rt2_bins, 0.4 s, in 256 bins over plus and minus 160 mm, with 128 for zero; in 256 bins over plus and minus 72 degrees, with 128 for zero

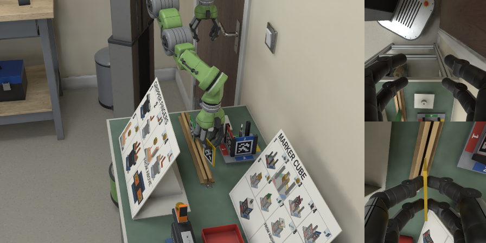R 405 -591 936, 0 0 -100, 70 71 0, 0, tips 19 -6 146, 18 8 145, -18 7 146, -18 -6 146. L 227 -37 1041, 0 0 -100, 88 47 0, 49, tips 18 33 146, 18 -33 146, -18 -33 146, -18 33 146. Base. Camera 697 -1882 2025, -23 76 -60, 95 30 2

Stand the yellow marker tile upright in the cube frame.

0 141 139 148 128 128 158 255 128 128 128 128 128 128 128 128 128 128 128 128 128 128 128 128 128 128 155 128 128 128 128 128 128 128 128 128 128 128 128 128 128 128
